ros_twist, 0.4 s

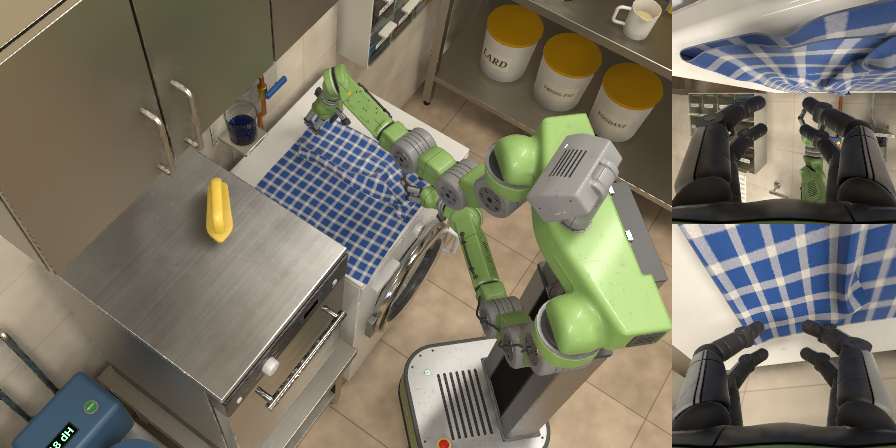R 430 -752 921, 14 -20 -97, 82 58 0, 41, tips 19 -29 147, 18 28 147, -18 28 146, -18 -28 146. L 189 -510 915, 37 -85 -38, 92 40 0, 40, tips 19 28 147, 18 -29 147, -18 -28 147, -18 28 147. Camera 664 680 2802, -10 -49 -87, -99 16 3

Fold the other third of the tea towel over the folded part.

right_twist: {linear: {x: 0.172, y: 0.158, z: 0.017}, angular: {x: -0.03, y: -0.02, z: 0.19}}
right_gripper: {position: 0.040}
right_thumb: {thumb_x: 0.000, thumb_y: 0.000, thumb_z: 0.000}
right_index: {index_x: 0.000, index_y: 0.000, index_z: 0.000}
right_middle: {middle_x: 0.000, middle_y: 0.000, middle_z: 0.000}
right_ring: {ring_x: 0.000, ring_y: 0.000, ring_z: 0.000}
left_twist: {linear: {x: 0.161, y: 0.165, z: 0.011}, angular: {x: 0.01, y: 0.01, z: 0.21}}
left_gripper: {position: 0.041}
left_thumb: {thumb_x: 0.000, thumb_y: 0.000, thumb_z: 0.000}
left_index: {index_x: 0.000, index_y: 0.000, index_z: 0.000}
left_middle: {middle_x: 0.000, middle_y: 0.000, middle_z: 0.000}
left_ring: {ring_x: 0.000, ring_y: 0.000, ring_z: 0.000}
